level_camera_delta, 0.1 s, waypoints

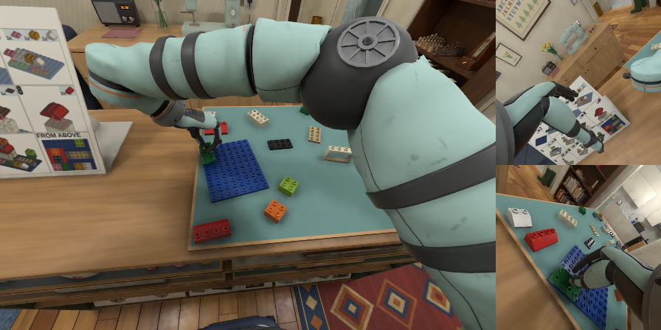R -81 300 300, 0 100 0, 95 0 31, 0, tips 13 37 104, 18 57 105, 3 42 105. L -322 13 209, 0 100 0, 14 0 -99, 81, tips 13 10 103, 18 -89 104, 3 -90 105. Base. Head -9 32. Camera 345, 4 77 64, 100 -5 0

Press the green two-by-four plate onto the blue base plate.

R499504501t499500500i500494500m500499500 L500500500500500500500 B500500500 E501498
